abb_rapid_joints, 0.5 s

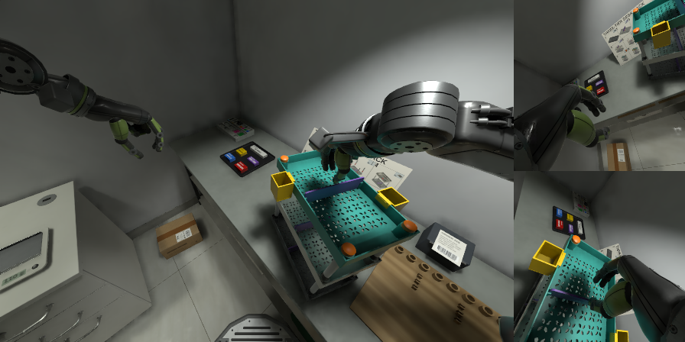R joints 101 54 -73 132 73 -98 68, 407 -184 403, 4 -11 -99, 100 8 4, 27, tips 15 26 124, 24 68 125, 6 68 125, -10 40 66, -21 39 60. L joints 121 69 -97 106 108 -71 -1, 452 271 437, 0 0 -100, -77 64 0, 26, tips 15 -26 124, 24 -67 125, 6 -67 125, -10 -41 66, -21 -39 59. Torso joints 474. Base. Head 0 43. Camera 106 1 688, 73 0 -68, 0 -100 0
T_ROB_R: MoveAbsJ [101.2,53.7,-73.2,132.4,72.9,-98.4,67.9], vmax, fine, tool0;
T_ROB_R: g_MoveTo 26.6;
T_ROB_R: Set_thumb [15.3,26.1,124.2];
T_ROB_R: Set_index [24.0,67.8,125.5];
T_ROB_R: Set_middle [6.3,67.6,125.4];
T_ROB_R: Set_ring [-9.7,40.4,65.7];
T_ROB_R: Set_little [-21.1,38.7,59.6];
T_ROB_L: MoveAbsJ [121.4,69.4,-97.4,106.5,107.8,-70.8,-0.7], vmax, fine, tool0;
T_ROB_L: g_MoveTo 26.5;
T_ROB_L: Set_thumb [14.8,-25.8,124.5];
T_ROB_L: Set_index [24.2,-67.3,125.4];
T_ROB_L: Set_middle [6.5,-67.2,125.2];
T_ROB_L: Set_ring [-9.8,-40.5,65.6];
T_ROB_L: Set_little [-21.4,-38.7,59.1];
Set_torso [473.5];
Set_base [0.0,0.0,0.0];
Set_head [0.0,42.9];

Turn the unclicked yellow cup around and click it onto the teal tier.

T_ROB_R: MoveAbsJ [112.4,40.6,-87.5,126.2,76.0,-106.3,95.3], vmax, fine, tool0;
T_ROB_R: g_MoveTo 26.7;
T_ROB_R: Set_thumb [15.3,25.9,124.3];
T_ROB_R: Set_index [24.0,67.9,125.4];
T_ROB_R: Set_middle [6.3,68.1,125.3];
T_ROB_R: Set_little [-20.9,38.6,59.6];
T_ROB_L: MoveAbsJ [121.5,69.4,-97.3,106.4,107.9,-70.9,-0.7], vmax, fine, tool0;
T_ROB_L: g_MoveTo 26.7;
T_ROB_L: Set_thumb [14.6,-25.9,124.5];
T_ROB_L: Set_index [24.6,-67.6,125.5];
T_ROB_L: Set_middle [6.5,-67.1,125.1];
T_ROB_L: Set_ring [-9.8,-40.6,65.0];
T_ROB_L: Set_little [-20.5,-38.8,58.6];
Set_torso [472.7];
Set_head [0.1,42.9];
